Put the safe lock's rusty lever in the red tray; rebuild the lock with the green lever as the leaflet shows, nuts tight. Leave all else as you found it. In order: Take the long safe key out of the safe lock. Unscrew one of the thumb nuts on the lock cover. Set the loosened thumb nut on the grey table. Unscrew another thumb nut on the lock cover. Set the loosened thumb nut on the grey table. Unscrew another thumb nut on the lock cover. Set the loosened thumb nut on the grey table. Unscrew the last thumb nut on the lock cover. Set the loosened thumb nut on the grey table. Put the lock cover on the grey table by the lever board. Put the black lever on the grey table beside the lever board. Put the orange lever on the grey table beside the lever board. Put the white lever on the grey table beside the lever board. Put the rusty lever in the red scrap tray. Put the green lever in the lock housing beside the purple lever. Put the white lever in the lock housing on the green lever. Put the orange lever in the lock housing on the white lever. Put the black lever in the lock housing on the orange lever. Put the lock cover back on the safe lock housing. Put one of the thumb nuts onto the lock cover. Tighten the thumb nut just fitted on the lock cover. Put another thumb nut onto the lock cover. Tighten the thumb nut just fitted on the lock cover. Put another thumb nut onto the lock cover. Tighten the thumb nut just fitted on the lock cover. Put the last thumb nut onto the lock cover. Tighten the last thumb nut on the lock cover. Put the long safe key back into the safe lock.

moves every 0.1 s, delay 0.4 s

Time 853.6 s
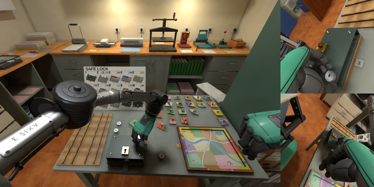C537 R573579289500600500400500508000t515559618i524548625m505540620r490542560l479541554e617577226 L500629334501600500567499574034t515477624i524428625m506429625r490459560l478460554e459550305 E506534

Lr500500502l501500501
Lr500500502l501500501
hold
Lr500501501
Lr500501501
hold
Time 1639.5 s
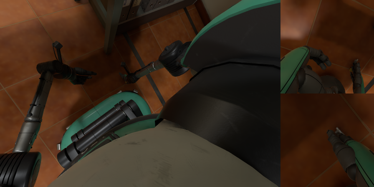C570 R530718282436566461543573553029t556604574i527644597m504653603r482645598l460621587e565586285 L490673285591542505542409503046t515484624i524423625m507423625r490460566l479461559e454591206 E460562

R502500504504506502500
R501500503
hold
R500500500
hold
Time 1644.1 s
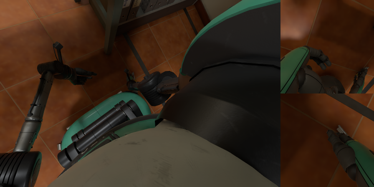C571 R541727289447585498571545555030t556604574i527644597m504653602r483645597l460622587e546593261 L489674285591542505542409503046t515484624i524423625m507423625r490460566l479461559e454591207 E460562

R496501495498488498500
R495502492497484497500
R495502490496479497500
R496502487496475496500
R497502485496471495500e499499503
R499503482495466495500m500499501e500499505
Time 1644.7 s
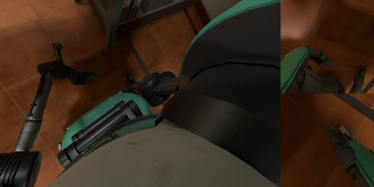C571 R540727286450586489564545562030t556604574i527644597m504653602r483645597l460622587e546593261 L489674285591542505542409503046t515484624i524423625m507423625r490460566l479461559e454591207 E460562

R501503480494463494500m501499502e502500505
R503504478494460495500m503499502e507500507
R495502479496462502500m504495507
R500500500500500500500m505493509l500502498
Rm509492511
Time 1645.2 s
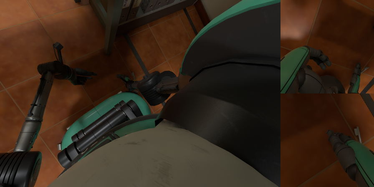C571 R540728278472588461529547584031t556604574i527644597m501656597r483645597l460622587e545593261 L489674285591542505542409503046t515484624i524423625m507423625r490460566l479461559e454591207 E460562

Rm506493509
Rm504495506l500501498
R488502490494507502500m500500501
R500500500500500500500m497500499l500499500
Rm496499501l500499501
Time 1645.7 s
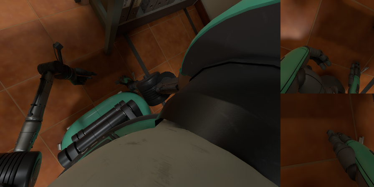C571 R544729277488590458509543590029t556604574i526644597m504653602r483645597l460623585e545593261 L489674285591542505542409503046t515484624i524423625m507423625r490460566l479461559e454591207 E460562

Rm496499501
R500500500500500500500m497501498
L501500501
hold
Rm501501500
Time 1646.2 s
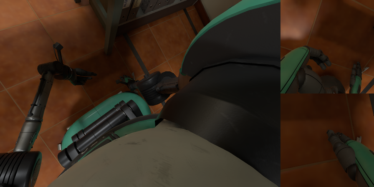C571 R544729278486590458512543589029t556604574i526644597m506652603r483645597l460623585e545593261 L489674285590542505542409504046t515484624i524423625m507423625r490460566l479461559e454591207 E460562

L500499500
R499499502500500501500
R501500505501500503500
R505499508502500505500
R506498512503500506500e527498518
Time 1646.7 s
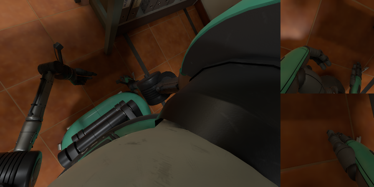C571 R545729277487590458512543589030t556604574i526644597m504654601r483645597l460623585e545593261 L489674285591542505542409503046t515484624i524423625m507423625r490460566l479461559e454591207 E460562

R505495515503500507500
R505490519504500509500
R505485520504500510500
R504481522505501510500
R502477522505501510500
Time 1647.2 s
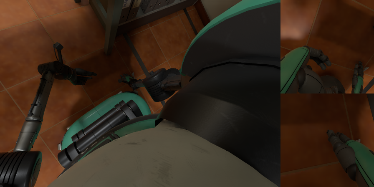C571 R546728282480590461509541591030t556604574i526644597m504654602r483645597l460623585e555592268 L489674285591542505542409503046t515484624i524423625m507423625r490460566l479461559e454591207 E460562

R500474522505500510500
R499473520505500509500
R499476516505500508500
R499481512503500506500
R499488507501500504500
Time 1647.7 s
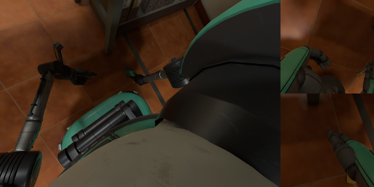C571 R547719293465588469503534594030t556604574i526644597m504654602r483645597l460623585e574586280 L489674285591542505542409503046t515484624i524423625m507423625r490460566l479461559e454591207 E460562

R499494503
hold
hold
hold
R499502495e509505481 L500502499
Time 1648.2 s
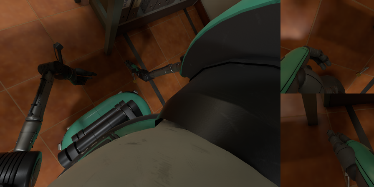C571 R546710300456586474499529596030t556604574i526644597m504654602r483645597l460623585e582580285 L489674285591542505542409503046t515484624i524423625m507423625r490460566l479461559e454591207 E460562

R498504496e514510462 L500504499
R502503501e512511458
R504500505e505506473 L500499501
R503499503501501500500e501502488
Re500500497
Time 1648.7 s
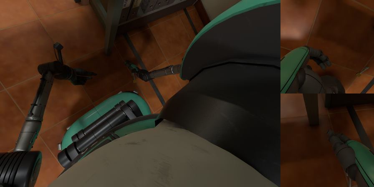C571 R545710298456586473499529596030t556604574i526644597m504654602r483645597l460623585e585581277 L490674284591542505542409503046t515484624i524423625m507423625r490460566l479461559e454591207 E460562

hold
L500500500
B498497500
B494489500
B490482500
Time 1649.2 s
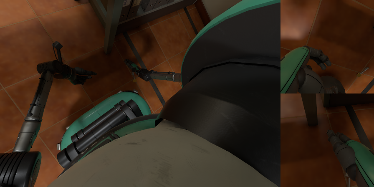C570 R546709300456586474500529596030t556604574i526644597m504654602r483645597l460623585e587582270 L490673284591542505542409503046t515484624i524423625m507423625r490460566l479461559e454591206 E460562

R501500500500500500500 B489481500
B493488500
hold
hold
hold
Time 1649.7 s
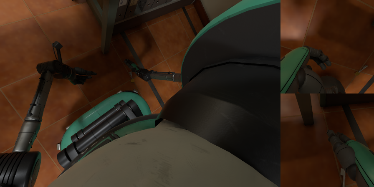C571 R546709299456586474500529596030t556604574i526644597m504654602r483645597l460623585e587582269 L489673284590542505542409503046t515484624i524423625m507423625r490460566l479461559e453591206 E460562

R500500500
hold
hold
hold
R499500500500501500500
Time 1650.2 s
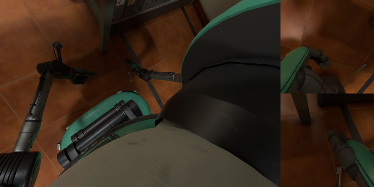C570 R546709300456586474500528596030t556604574i526644597m504654602r483645597l460623585e587582269 L490673284591542505542409503046t515484624i524423625m507423625r490460566l479461559e454591206 E460562

R496500502499503501500
R493501504497507501500
R490502506496512502500
R488503505494516503500
R488504505492519504500
R490505502490521505500
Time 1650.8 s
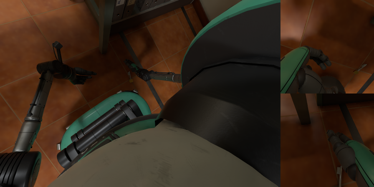C570 R545709300454585475503529596030t556604574i526644597m504654602r483645597l460623585e586583268 L490673284591542505542409503046t515484624i524423625m507423625r490460566l479461559e454591206 E460562

R493505498489523505500
R497505493488524506500
R500505487487524507500e482507476
R502505485487523507500e482505478
R502505481488521507500e483504479
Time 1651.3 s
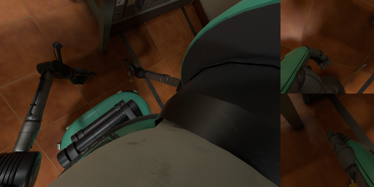C570 R539711303441578480530544585030t556604574i526644597m504654602r483645597l460623585e579587260 L490673284591542505542409503046t515484624i524423625m507423625r490460566l479461559e454591206 E460562

R503503482490517506500e487502484
R503503483492513505500e490501487
R502502488495509504500e493501491
R501501494497505502500e496501495
Re499500498
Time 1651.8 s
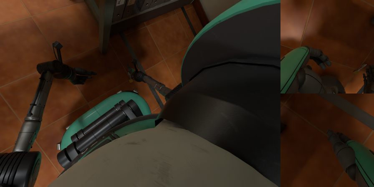C570 R538713296426566491552566554030t556604574i526644597m504654602r483645597l460623585e571590249 L490673284591542505542409503046t515484624i524423625m507423625r490460566l479461559e454591207 E460562

hold
hold
R499502501500502500500
R498504502500505500500
R497505503500506500500
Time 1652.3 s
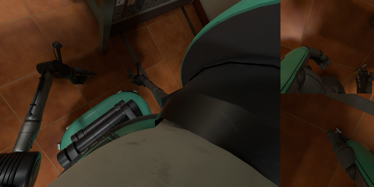C570 R539713292422562495555572543030t556604574i526644597m504654602r483645597l460623585e569590246 L490673284591542505542409503046t515484624i524423625m507423625r490460566l479461559e454591206 E460562

R499506502500505499500
R499507501
R500506501
R501504500
R501502500
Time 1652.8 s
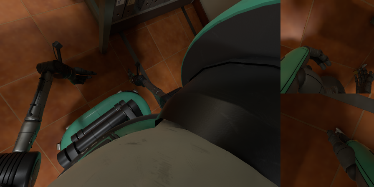C570 R538715293422563500557572539030t556604574i526644597m504654602r483645597l460623585e566591248 L490673284591542505542409503046t515484624i524423625m507423625r490460566l479461559e454591206 E460562

R501501500
R501500502
R502500501
hold
R501500500
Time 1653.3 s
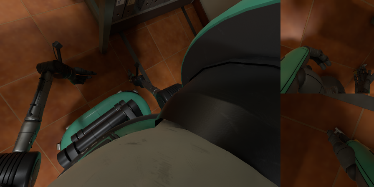C570 R538717293422563501558571539030t556604574i526644597m504654602r483645597l460623585e564592251 L490673284591542505542409503046t515484624i524423625m507423625r490460566l479461559e454591206 E460562

hold
Rm500501498
R500500500
Rm500500499
hold
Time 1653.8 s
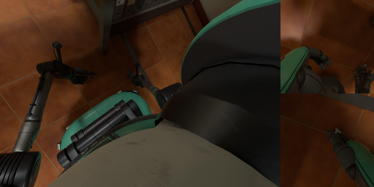C570 R539717293422563501558571539030t556604574i526644597m504653603r483645597l460623585e564592252 L490673284591542505542409503046t515484624i524423625m507423625r490460566l479461559e454591206 E460562

R500500500500500501500
R501501498502500501500
R501501497504500501500
Rm500499501
Rm499499501
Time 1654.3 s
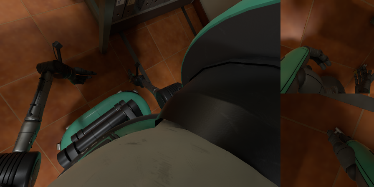C570 R539717293422563501558572539030t556604574i526644597m504653602r483645597l460623585e563592252 L490673284591542505542409503046t515484624i524423625m507423625r490460566l479461559e454591206 E460562

R500500499m499500500
Rm500499502
hold
Rm499501500
Rt502499501i501500499m499501499
